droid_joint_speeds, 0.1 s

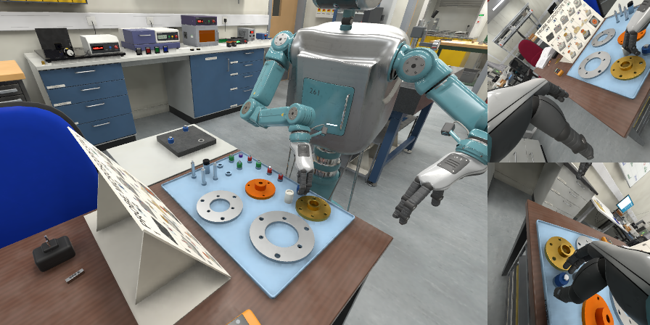R joints 49 3 -66 102 17 -82 34, 436 103 38, 0 0 -100, 77 64 0, 40, tips 15 19 125, 24 74 126, 7 74 126. L joints 16 59 13 114 71 -80 -8, 470 400 153, 0 0 -100, -91 42 1, 96, tips 15 12 123, 21 -106 124, 4 -106 125. Torso joints 225. Base. Camera 1034 378 514, -64 -56 -53, -67 74 3

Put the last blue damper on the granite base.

[-0.03, 0.01, -0.01, -0.04, -0.02, 0.07, -0.01, 0.58, 0.000, 0.000, 0.000, 0.000, 0.000, 0.000, 0.000, 0.000, 0.000, 0.00, 0.00, 0.00, 0.00, 0.00, 0.00, 0.00, 0.00, 0.000, 0.000, 0.000, 0.000, 0.000, 0.000, 0.000, 0.000, 0.000, 0.000, 0.000, 0.000, 0.00]
